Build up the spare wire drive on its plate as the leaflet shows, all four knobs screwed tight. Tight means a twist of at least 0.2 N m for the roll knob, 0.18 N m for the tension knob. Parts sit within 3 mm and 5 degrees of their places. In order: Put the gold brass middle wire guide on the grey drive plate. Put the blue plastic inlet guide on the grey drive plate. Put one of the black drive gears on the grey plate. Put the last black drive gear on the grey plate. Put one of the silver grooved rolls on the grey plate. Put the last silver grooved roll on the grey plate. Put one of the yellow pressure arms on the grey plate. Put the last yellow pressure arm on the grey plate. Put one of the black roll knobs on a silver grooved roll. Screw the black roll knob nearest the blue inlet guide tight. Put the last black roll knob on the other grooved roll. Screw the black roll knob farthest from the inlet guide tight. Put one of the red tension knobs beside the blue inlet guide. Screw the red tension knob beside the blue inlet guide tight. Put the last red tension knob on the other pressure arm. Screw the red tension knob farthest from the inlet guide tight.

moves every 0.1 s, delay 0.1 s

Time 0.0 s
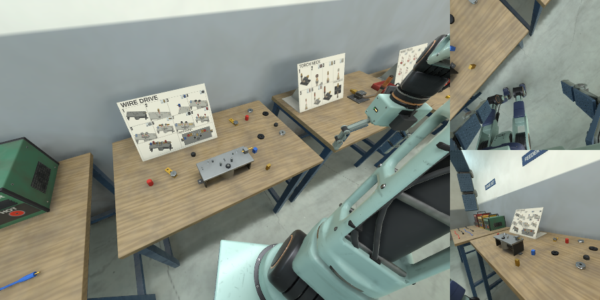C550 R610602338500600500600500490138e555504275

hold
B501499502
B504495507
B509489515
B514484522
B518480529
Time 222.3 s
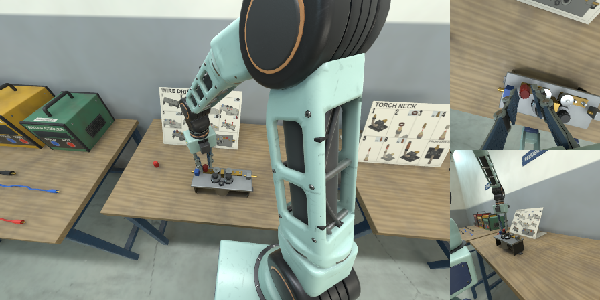C550 R479639348500600500585500552029e518512294

R500500500500445501500
R500500500499445501500
R500500500500446500500
R499500500500446500500
R499500500500445500500
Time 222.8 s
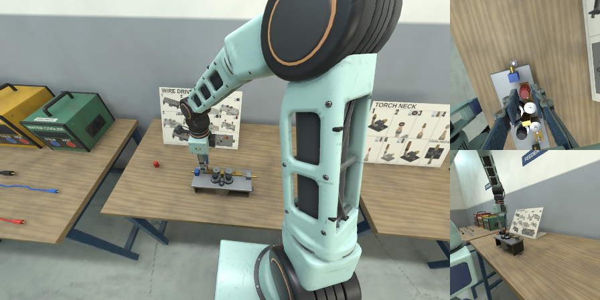C550 R479639348500600500498500600029e524512298

R500500500500444500500
R500500500500444501500
R500500500500445501500
R500500500500447500500
R500500500500450500500
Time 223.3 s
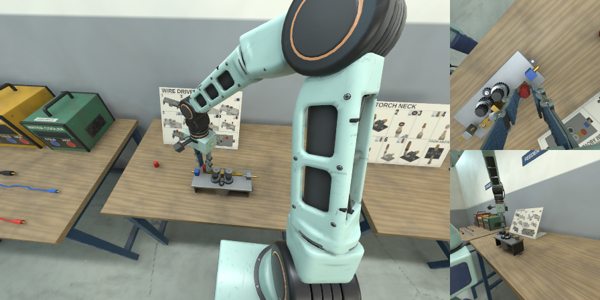C550 R479639348500600500412500548029e530514303

R500500500500468500500
R500500500500488500500
hold
hold
R500500500500502500488
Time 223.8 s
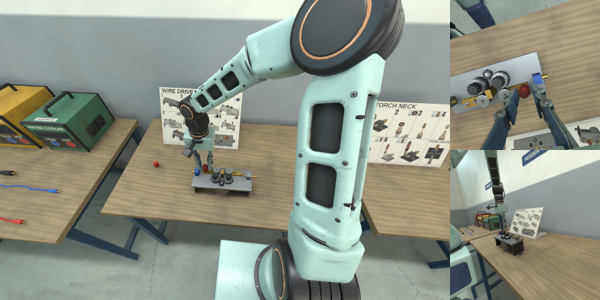C550 R479639348500600500401500510029e534516305

R500500500500506500500
R500500500500525500500
R499500500500544500500
R499500500500552500500
R500500500500554500494
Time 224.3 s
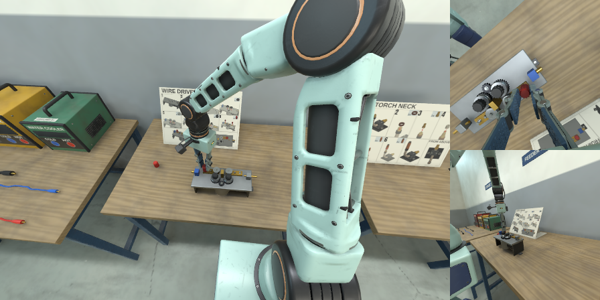C550 R479639348500600500416500555022e531515304

R500500500500554500500
R500500500500552499500
R499500500500540499500
R500500500500524499500
R500500500500519500500
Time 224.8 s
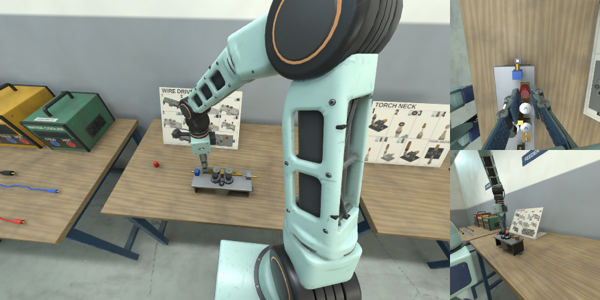C550 R479639348500600500489500599022e525513299

R500500500500518500500
R500500500500518500500
R500500500500520500500
R500500500500533500500
R500500500500547500500
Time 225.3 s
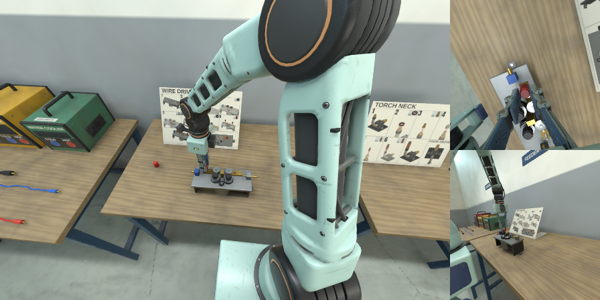C550 R479639348500600500528500596022e523512298

R500500500500553499500
R500500500500554499500
R500500500500555499500
R500500500501555500500
R500500500501554499500
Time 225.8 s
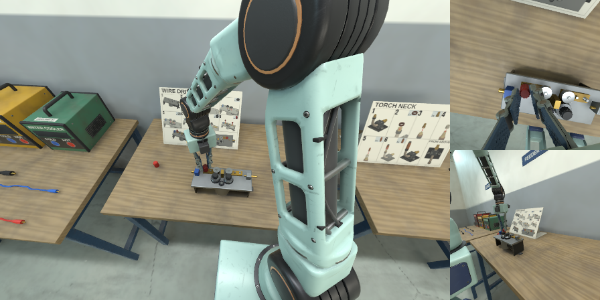C550 R479639348500600499596500527022e517512294

R500500500500554499500
R501500501500555500500
R501500500500554500500
R501500500500554499500
R501500500500555499500
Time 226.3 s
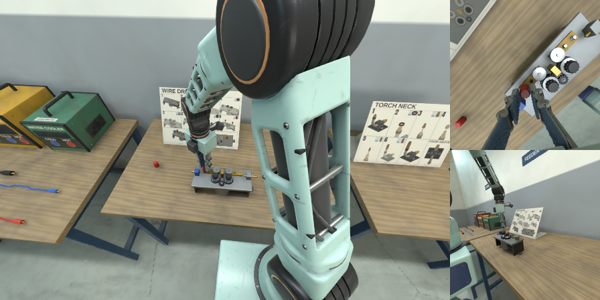C550 R479639348499600500572500431022e512511291

R501500500500554499500
R501500500500554499500
R501500500500554499500
R501500500500551499510
R501500500500532499507
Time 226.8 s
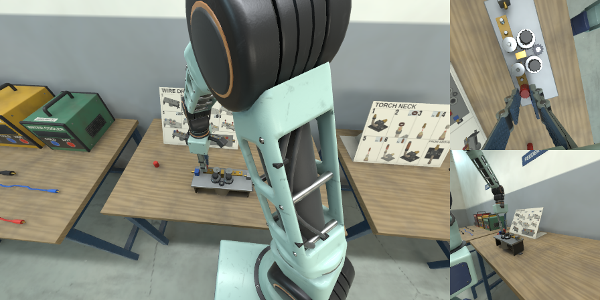C550 R479639348499600500477499403022e507512288

R501500500500508499500
R500500500500479500500
R499500500500456500500
R500500500500447500500
R500500500500446501500
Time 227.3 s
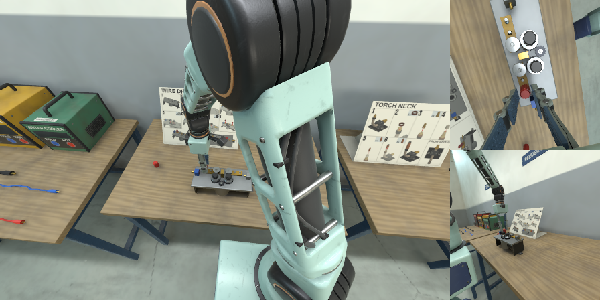C550 R479639348500600500503500400029e507512288

R500500500500446501500
R500500500500446500500
R499500500500445500500
R500500500499446500500
R500500500499445500500
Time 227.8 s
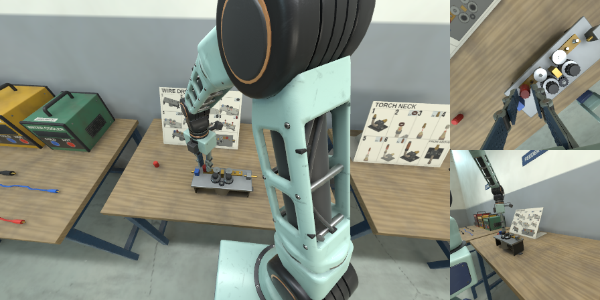C550 R479639348500600500588500452029e512511291

R500500500500445501500
R500500500500446501500
R500499500500445500500
R499500500500445500500
R500500500499446500500
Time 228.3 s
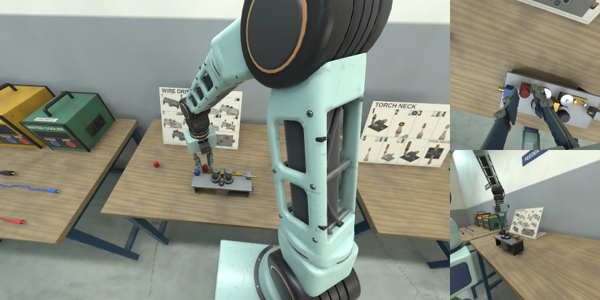C550 R479639348500600500585500553029e518511294

R500500500499445500500
R500500500500445501500
R500500500500446501500
R500500500500446500500e507502506
R499500500500445500500
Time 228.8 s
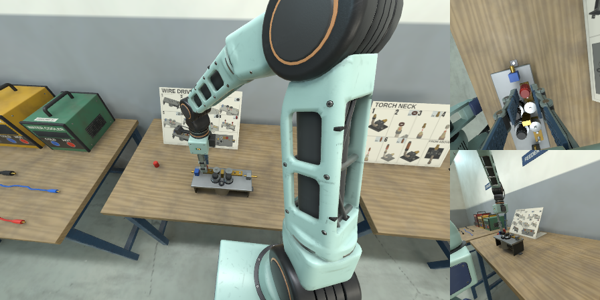C550 R479639348500600500498500600029e524512298

R499500500500445500500
R501500500500446500500
R500500500500446501500
R499500500500444501500
R500500500500449500500
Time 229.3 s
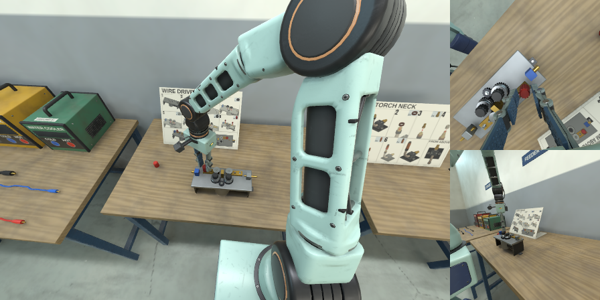C550 R479639348500600500412500547029e530514302

R500500500500470500500
R500500500500490500500
hold
hold
R500500500500502500488
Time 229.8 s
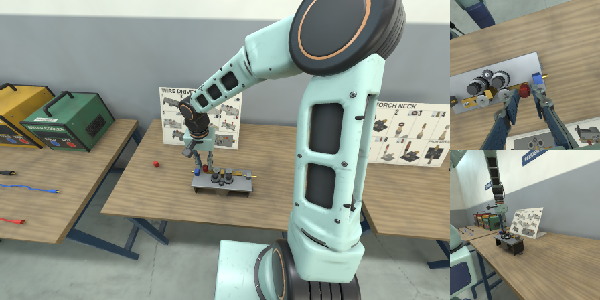C550 R479639348500600500401500511029e533515305

R500500500500506500500
R500500500500524500500
R500500500500544500500
R499500500500554500500
R499500500500555500494
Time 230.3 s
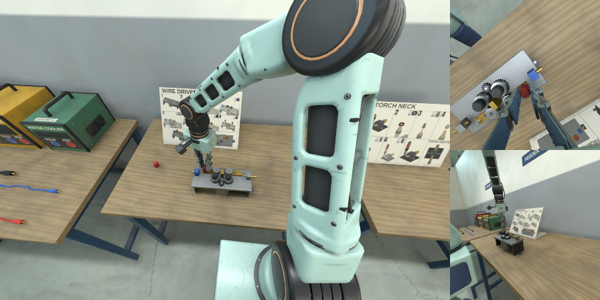C550 R479639348500600500416500554022e531514303

R499500500500555500500
R500500500500552499500
R500500500500539499500
R500500500500526500500
R500500500500519500500
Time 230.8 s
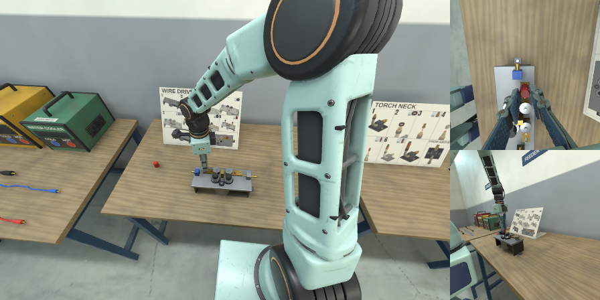C550 R479639348500600500488500599022e524513299

R500500500500518500500
R500500500500518500500
R500500500500521500500
R500500500500533500500
R500500500500546500500
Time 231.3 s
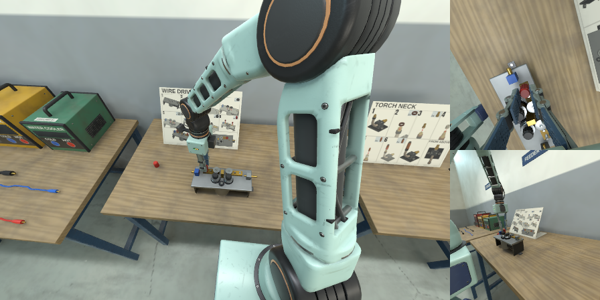C550 R479639348500600500528500596022e522512297

R500500500500553499500
R500500500500555499500
R500500500500554500500
R500500500500554500500
R500500500500554499500
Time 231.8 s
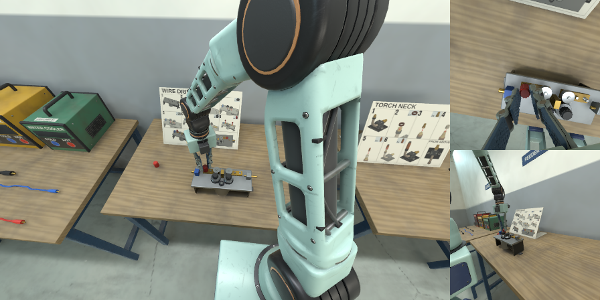C550 R479639348500600500596500527022e517511294

R500500500500554499500
R501500500501553499500
R501500501501553499500
R501500501500539500500
R501500501500525500500
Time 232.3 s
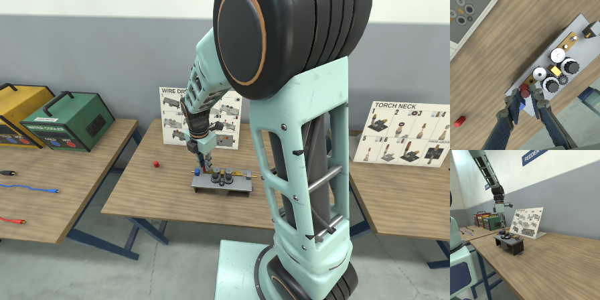C550 R479639348500600500575500434022e512511291

R501500500500519499500
R501500500500518499500
R501500500500518500500
R501500501500520500500
R501500501500533499500
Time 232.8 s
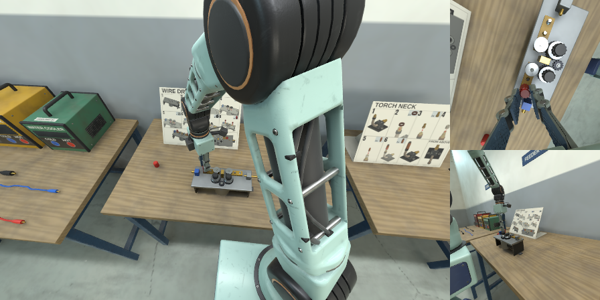C550 R479639348499600500546500411022e510511290

R501500500500547499500
R501500500500553499500
R501500500501550499510
R501500500501532499508
R501500500500512499500
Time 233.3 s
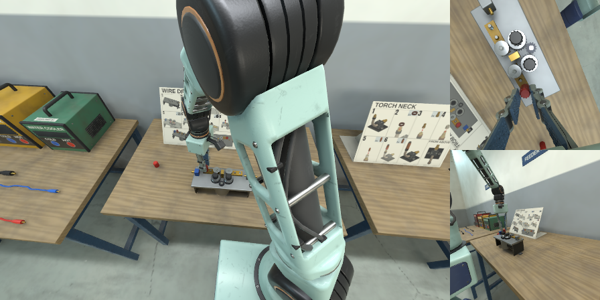C550 R479639348500600500464500407026e505512287

R500500501500495500500
R499500500500485500500
R500500500500482500500
R500500500500482500500
R500500500500481500500
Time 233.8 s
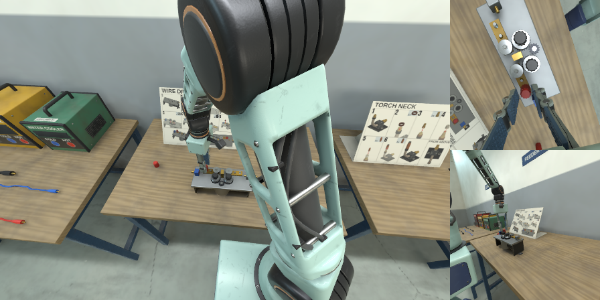C550 R479639348500600500480500402030e505512287

R500500500500479500500
R500500500499467500500
R500500500499453500500
R500500500500446501500
R500500500500445501500
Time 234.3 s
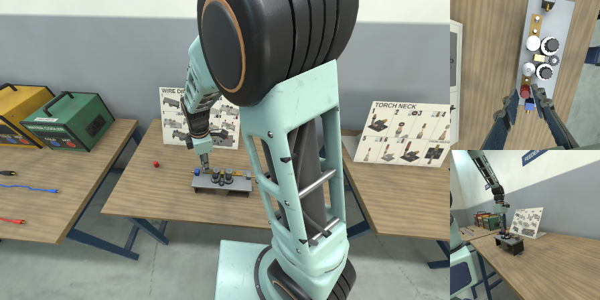C550 R479639348500600500543500410030e508512289

R500500500500446500500
R499500500500446500500
R500500500499445500500
R500500500499446500500
R500500500500445501500
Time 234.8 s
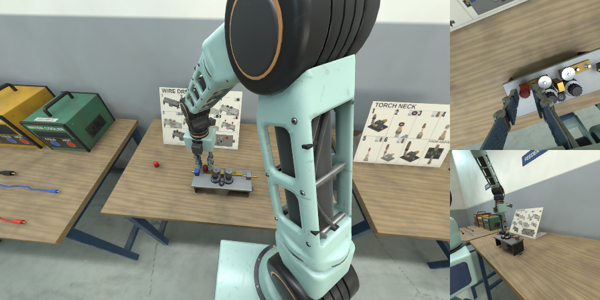C550 R479639348500600500600500492030e514511292

R500500499500448501500
R500500500500461500500
R500500500500474500500
R500500500500481500500
R500500500500482500500
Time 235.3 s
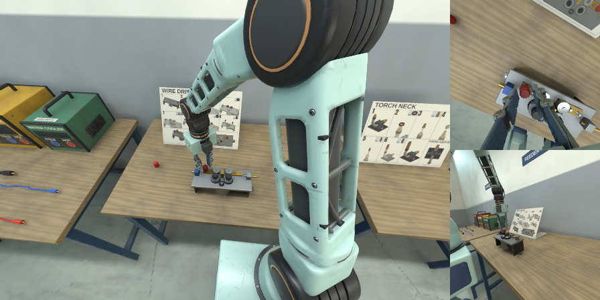C550 R479639348500600500578500563030e519512295

R500500500499483500500
R500500500499480500500
R499500500500467500500
R500500500500453500500
R500500500500447501500
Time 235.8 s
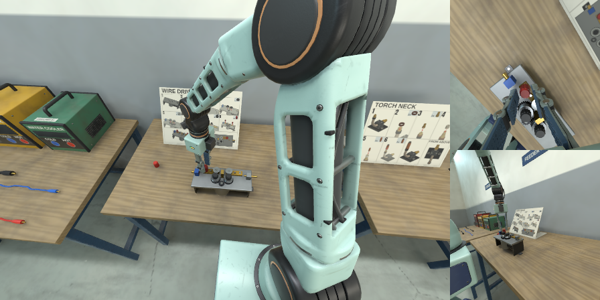C550 R479639348500600500538500593030e521512297

R500500500500446501500
R500500500500445500500
R500500500500445500500
R500500500500446501500
R500500500500446501500
